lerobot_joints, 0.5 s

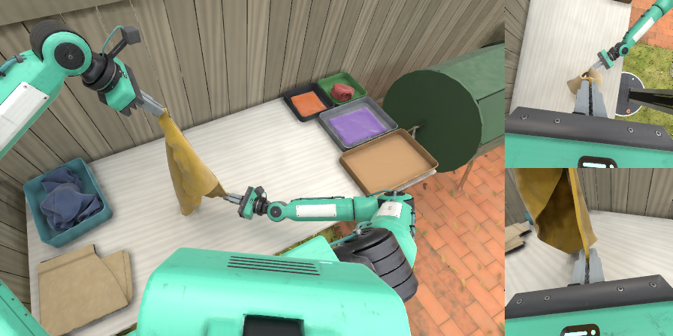R joints 20 50 -67 107 101 17 -60, 523 -127 135, 73 66 -19, 67 -74 3, 3. L joints 103 27 -73 92 113 -84 -19, 566 -3 615, 0 -50 -87, -100 0 0, 3. Torso joints 805. Base. Camera 79 4 1067, 47 -25 -85, -44 -90 2
{"right_j1.pos": 20.0, "right_j2.pos": 50.0, "right_j3.pos": -67.3, "right_j4.pos": 107.2, "right_j5.pos": 101.4, "right_j6.pos": 16.8, "right_j7.pos": -60.3, "right_grip.pos": 3, "left_j1.pos": 103.1, "left_j2.pos": 26.9, "left_j3.pos": -72.8, "left_j4.pos": 92.1, "left_j5.pos": 113.4, "left_j6.pos": -84.0, "left_j7.pos": -18.9, "left_grip.pos": 2, "t1.pos": 804.8, "forward.pos": 0.0, "left.pos": 0.0, "turn_left.pos": 0.0}

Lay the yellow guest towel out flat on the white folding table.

{"right_j1.pos": 25.9, "right_j2.pos": 54.1, "right_j3.pos": -70.7, "right_j4.pos": 109.2, "right_j5.pos": 112.7, "right_j6.pos": 11.9, "right_j7.pos": -67.0, "right_grip.pos": 0, "left_j1.pos": 102.9, "left_j2.pos": 27.4, "left_j3.pos": -72.6, "left_j4.pos": 92.2, "left_j5.pos": 113.5, "left_j6.pos": -84.3, "left_j7.pos": -19.4, "left_grip.pos": 0, "t1.pos": 804.9, "forward.pos": 0.0, "left.pos": 0.1, "turn_left.pos": 0.0}
